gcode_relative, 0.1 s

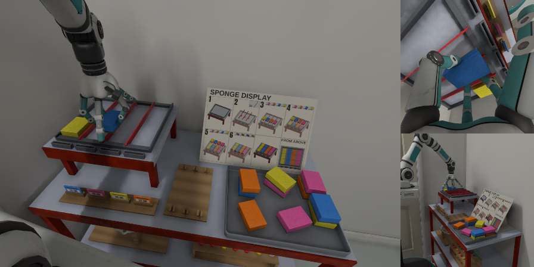R 511 252 238, 0 0 -100, -17 99 0, 55, tips 0 -35 146, 110 -36 131, 21 29 146, -21 29 146, -109 -36 133. Base. Camera 99 -156 596, 76 20 -62, 29 -96 5

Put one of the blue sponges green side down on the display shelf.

G91 G1 X-0.4 Y14.0 Z-0.1 A0.3 B-0.1 C-0.4 S54.3
